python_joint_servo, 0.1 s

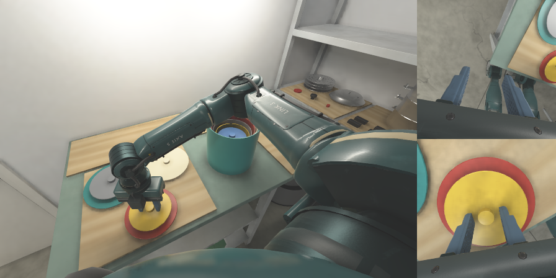R joints 85 21 -106 104 -99 74 -62, 392 -41 43, 0 0 -100, -55 -83 0, 39. L joints 108 59 -89 107 -76 103 -130, 420 274 282, 0 0 -100, 0 -100 0, 50. Torso joints 371. Base. Head -35 42. Camera 98 -48 526, 61 -43 -67, -57 -82 0
right.servo_j([1.491, 0.374, -1.851, 1.816, -1.723, 1.293, -1.080])
right.gripper.move(0.039)
left.servo_j([1.877, 1.032, -1.552, 1.874, -1.330, 1.789, -2.273])
left.gripper.move(0.050)
torso.move(0.371)
base.move(0.000, 0.000, 0.000)
head.move(-0.610, 0.733)

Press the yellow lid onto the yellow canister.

right.gripper.move(0.000)
